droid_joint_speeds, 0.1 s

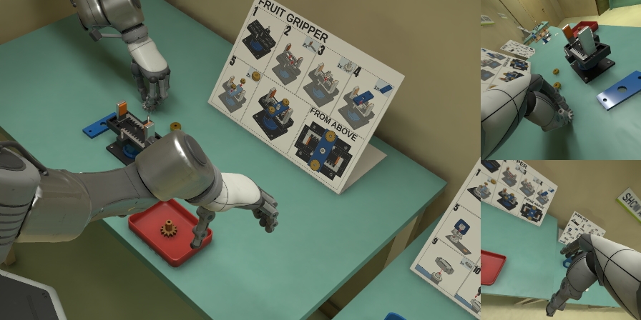R joints -6 112 -29 134 32 -30 80, 471 -457 256, 0 0 -100, 100 0 0, 104, tips 9 -10 133, 25 112 135, 7 113 135, -11 113 131. L joints 72 51 -119 99 29 -2 43, 569 144 30, 0 0 -100, -33 95 0, 9, tips 16 -38 134, 26 -62 136, 6 -64 135, -11 -43 71. Torso joints 824. Base. Camera 93 -1075 1132, 38 60 -70, 89 -45 9

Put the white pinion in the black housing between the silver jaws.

[0.00, 0.00, 0.00, 0.00, 0.00, 0.00, 0.00, 0.00, 0.000, 0.000, 0.000, 0.000, 0.000, 0.000, 0.000, 0.000, 0.000, 0.000, 0.000, 0.000, 0.03, 0.03, -0.01, 0.04, 0.00, 0.00, 0.00, 0.98, -0.004, 0.016, 0.001, -0.004, 0.019, 0.001, 0.000, 0.000, 0.000, 0.000, 0.000, 0.000, 0.001, 0.000, 0.000, 0.00]
